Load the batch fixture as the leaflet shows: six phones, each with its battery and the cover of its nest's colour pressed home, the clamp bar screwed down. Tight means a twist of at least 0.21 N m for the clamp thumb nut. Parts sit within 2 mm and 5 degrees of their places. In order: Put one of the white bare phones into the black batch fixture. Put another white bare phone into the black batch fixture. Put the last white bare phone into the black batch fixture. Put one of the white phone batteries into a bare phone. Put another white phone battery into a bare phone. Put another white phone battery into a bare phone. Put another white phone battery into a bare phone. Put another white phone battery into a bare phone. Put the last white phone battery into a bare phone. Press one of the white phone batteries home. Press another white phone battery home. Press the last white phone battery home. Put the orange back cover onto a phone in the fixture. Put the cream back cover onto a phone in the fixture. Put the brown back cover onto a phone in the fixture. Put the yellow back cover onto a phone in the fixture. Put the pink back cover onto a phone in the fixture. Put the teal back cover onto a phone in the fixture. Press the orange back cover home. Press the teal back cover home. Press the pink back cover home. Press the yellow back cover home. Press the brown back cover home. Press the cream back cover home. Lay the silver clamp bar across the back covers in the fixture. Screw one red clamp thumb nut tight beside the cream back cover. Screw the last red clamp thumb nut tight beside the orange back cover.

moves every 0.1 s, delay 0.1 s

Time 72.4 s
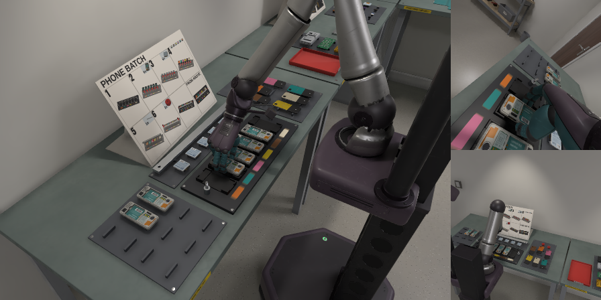C542 R502679435498600502448501414040t515519624i524574625m507574625r490543556l478542551e561553461

R502501499
R501502499
R501502500
hold
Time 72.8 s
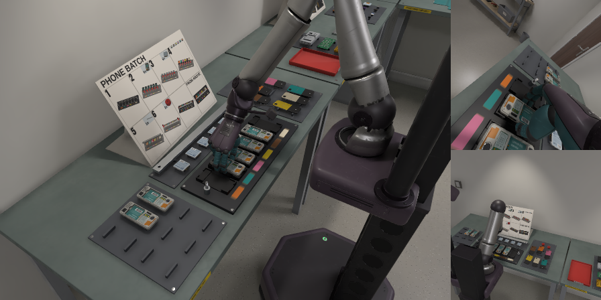C542 R502680435498600502448500414040t515519624i524574625m507574625r490543556l478542551e561553462

hold
R502500500
R502501499
R502501499499500499500
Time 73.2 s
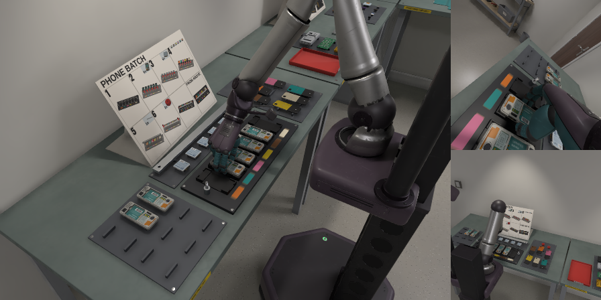C542 R502680435498600501448500414040t515519624i524574625m507574625r490543556l478542551e561553463

hold
R501501500499500498500
R502501500
hold
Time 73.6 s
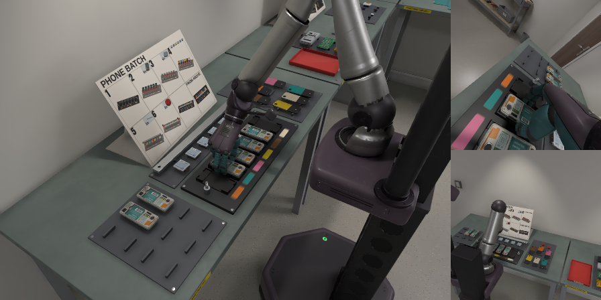C542 R502681435499600501448500415040t515519624i524574625m507574625r490543556l478542551e560554463

hold
R502500500
hold
hold
R501500500t501510498i500495499m499495498
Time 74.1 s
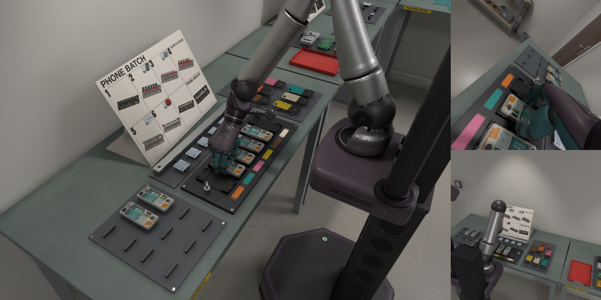C542 R503681435500600500448500415040t515519624i524574625m507574625r490543556l478542551e560554463

Rt501500500i500500501m500499500e498500497
Rt500498500i500502500m500502500
R501499500t500497500i500504500m501504500
hold
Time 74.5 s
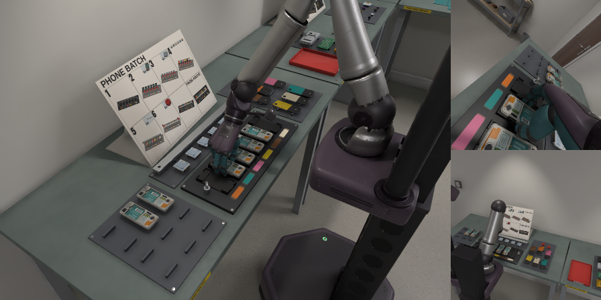C542 R503681435500600500448500414043t515517624i524575626m507575625r490543556l478542551e559554462

Ri500502500m500502500
Rr500498503l500499501
Rr500498506l501498505
Rr500499504l500499504
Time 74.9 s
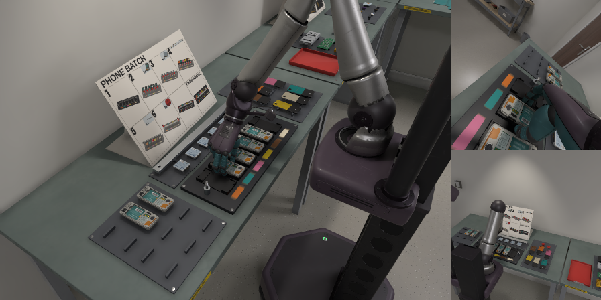C542 R503681435500600500448500414048t515515624i524578625m507578625r490542556l478541551e559554462

Rr500501505l500499503
Rr500499505l500500502
hold
Rr500500502l500500502
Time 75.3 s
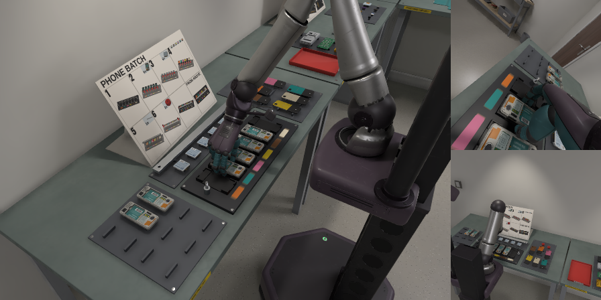C542 R503681435500600500448500415048t515515624i524578625m507578625r490541563l478540556e559554462

Rr500500501
Rl500500502
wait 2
R501495500l501499501
R500489501
R501479500
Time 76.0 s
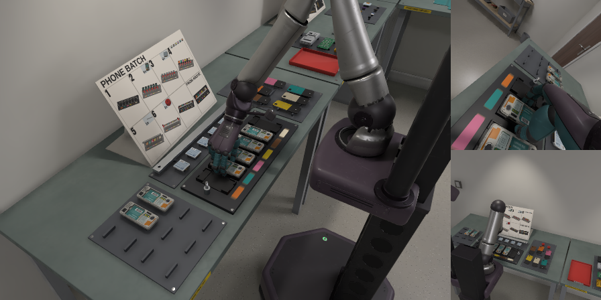C542 R503681435500600500448500415048t515515624i524578625m507578625r490540566l478539559e559554462

R501472499
R499468498
R495468495
R487475491
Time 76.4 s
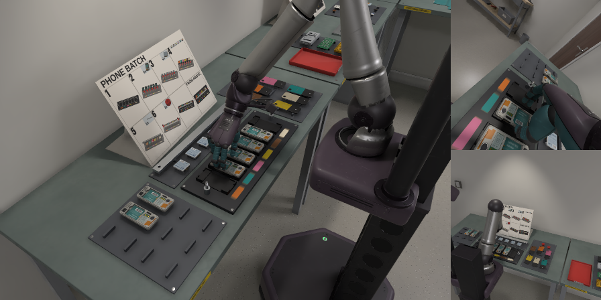C542 R502673435500600500448500415048t515515624i524578625m507578625r490540566l479539559e565550457

R479484485
R470492478
R464497472
R457499467
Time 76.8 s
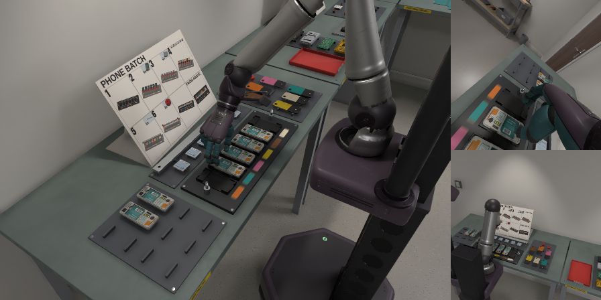C542 R496667431500600501448500415048t515515624i524578625m507578625r490540566l479539559e565548453

R453500465
R451499464e464516486
R450499463
R450498463
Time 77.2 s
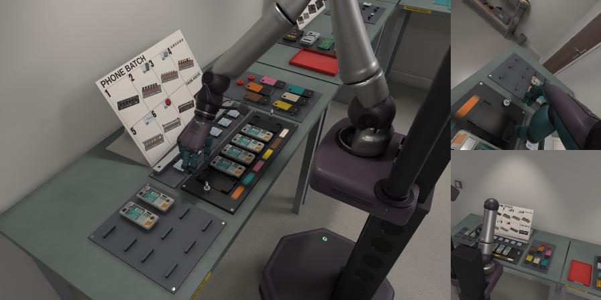C542 R481667420500600501448501414048t515515624i524578625m507578625r490540566l479539559e554553451

R450498463
R450499464
R451499465
R451499466
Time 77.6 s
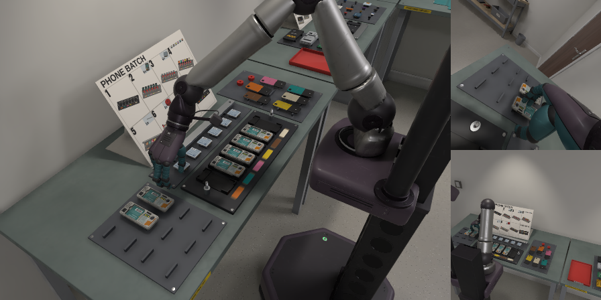C542 R464667408500600501448501414048t515515624i524578625m507578625r490540566l479539559e543559444

R453499469
R459499471
R466501475e477524479
R475508479
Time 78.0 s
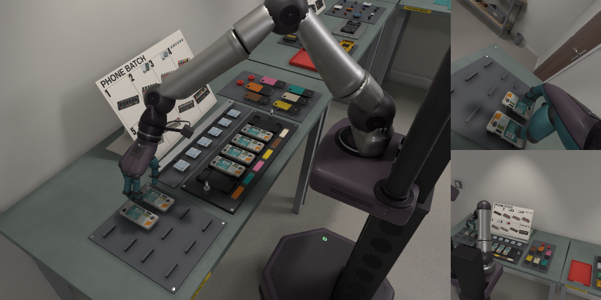C542 R448667397500600501448501414048t515515624i524578625m507578625r490540566l479539559e533567437

R482516485
R490524491
R496527496
R500525500
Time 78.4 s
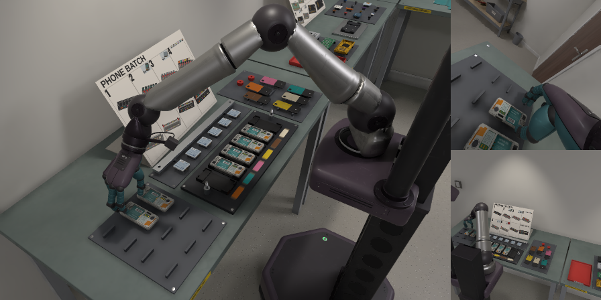C542 R441671391500600501448501414048t515515624i524578625m507578625r490540566l479539559e527575433

R502519501
R502511501
hold
hold
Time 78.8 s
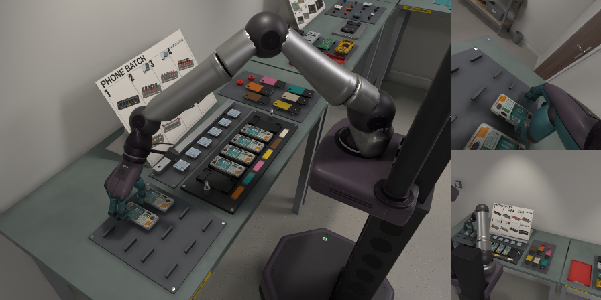C542 R440678391500600500448500415048t515515624i524578625m507578625r490540566l479539559e524578433

hold
hold
R501501501
R502504501
R502507501
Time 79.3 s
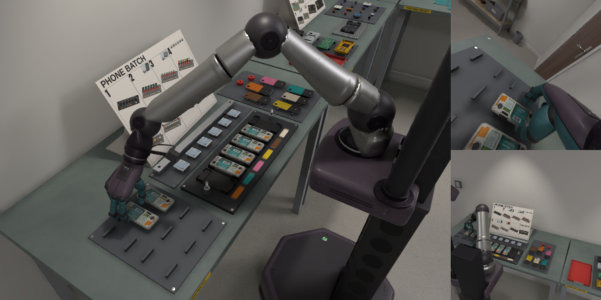C542 R440679391500600500448500414048t515515624i524578625m507578625r490540566l479539559e524578434

R502508501
R501507501
R501507501
hold
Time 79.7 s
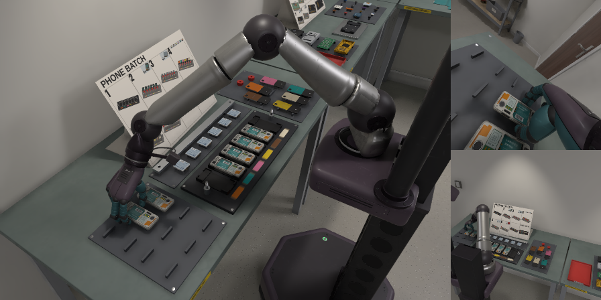C542 R441682391500600501448500415048t515515624i524578625m507578625r490540566l479539559e523580434

R502502501
hold
hold
hold
R501499500t500505500i500495500m500495500
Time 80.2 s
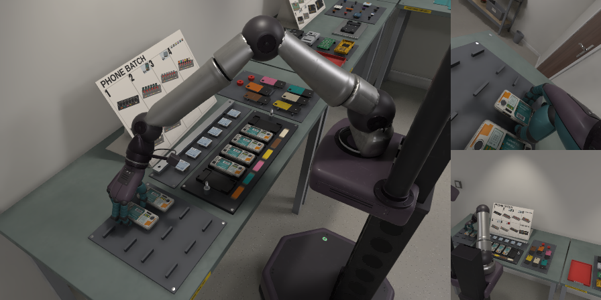C542 R441683391500600500448500415048t515515624i524578625m507578625r490540566l479539559e522580434

hold
Rt500505500i500495500m500495500
Ri500498500m500499500
Rt501513498i499495499m499495499r500501498l500501498
Rt502522495i499491498m499491497r500500497
Rt502523495i499489498m499490497r500500497l501500497
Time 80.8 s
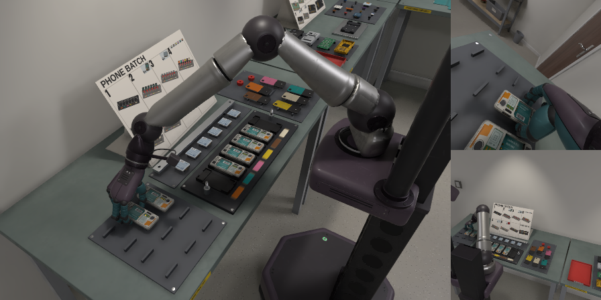C542 R441683391500600500448500415041t515519624i524574625m506574625r490541565l479539558e522580434

Rt502524494i499487497m500488496r500500497l501500498
Rr500500497l501500498
Rr500500497l500500498
Rr500500497l500500498
hold
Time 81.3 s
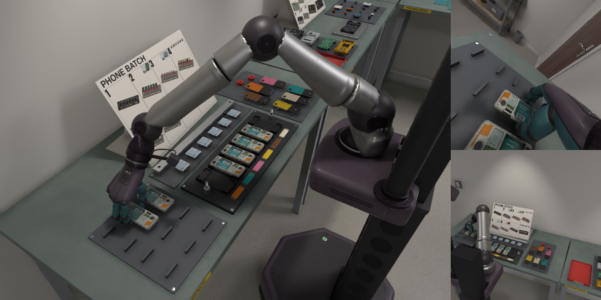C542 R441683391500600500448500415039t515519624i524574625m507574625r491540560l479539555e522580434

Ri499488498r500501497l500501498
Rt501512498i499494499m500494499r500500499l500500499
Rt500499500i499500500m500499500r500500501l500500501
Rt500498500i500502500m500502500
Rt500496500i500504500m500504500
Ri500504500m500504500
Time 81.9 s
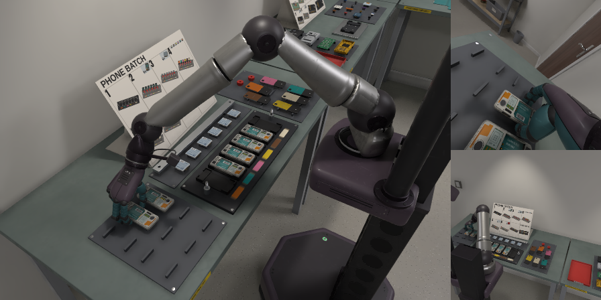C542 R441683391500600500448500415043t515517624i523575625m507575625r491540559l479540554e522580434

hold
Rr500500502l500500502
Rl500499504
hold
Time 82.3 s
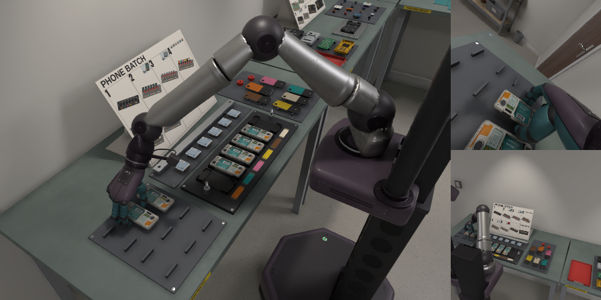C542 R441683391500600500448500415049t515514624i523579625m507579625r491540561l479540555e522580434

Rr500500502
Rm500501500l500500502
Rr499500502
Rr499500502
Rr500500502
Rr500500502
R502498500
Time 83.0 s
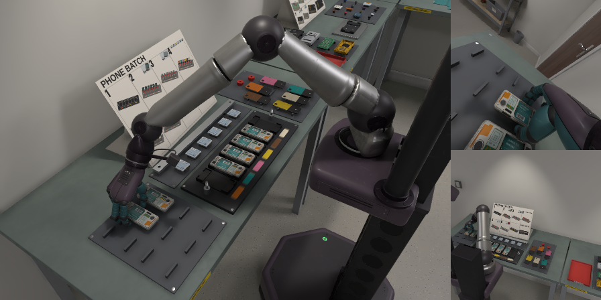C542 R441683391500600500448500415050t515514624i523579625m507580625r490540565l478539559e522580434

R502497500
hold
R501497501
hold
hold
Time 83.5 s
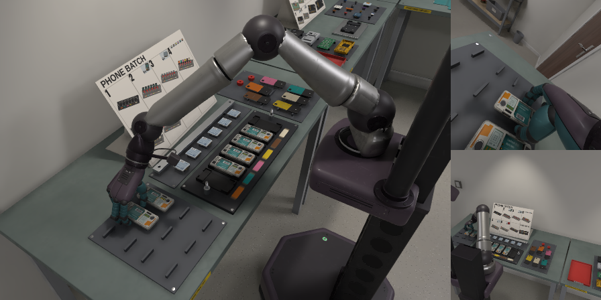C542 R441682391500600500448500414050t515514624i523579625m507580625r490540566l478539559e523580434

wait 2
Rt500505500i500495500m500495500
hold
Rt500505500i500495500m500495500
Rt500499500i501500500m500495500
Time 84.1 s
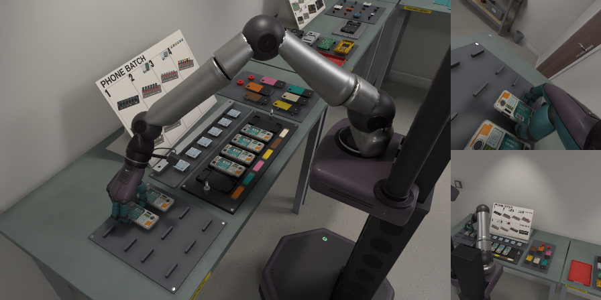C542 R441682391500600500448500415043t515517625i523575625m507575625r490540566l478539559e523580434

Rt500505499i500498499m499498499
Rt501516497i499493499m499494498r500500498l501501498
Rt502526494i499489498m499491497r500500497
Rt502526494i499488498m500489497r500500497l501500497
Ri499486497m500487496r500500497l501500498
